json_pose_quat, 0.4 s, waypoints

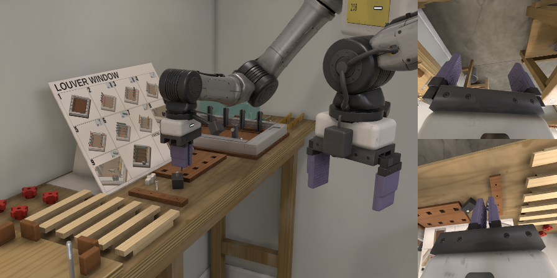R 484 -32 99, 1 0 -100, 55 83 1, 8. L 267 403 198, 0 0 -100, -58 82 0, 94. Base. Camera 527 1003 453, -10 -95 -28, -99 10 0
{"right": {"position": [0.484, -0.032, 0.099], "rotation": [0.003, 0.290, 0.957, 0.003], "gripper": 0.008}, "left": {"position": [0.267, 0.403, 0.198], "rotation": [0.000, 0.303, -0.953, 0.000], "gripper": 0.094}, "base": [0.000, 0.000, 0.000]}

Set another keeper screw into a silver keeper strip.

{"right": {"position": [0.457, -0.107, 0.123], "rotation": [0.001, 0.290, 0.957, 0.001], "gripper": 0.007}}
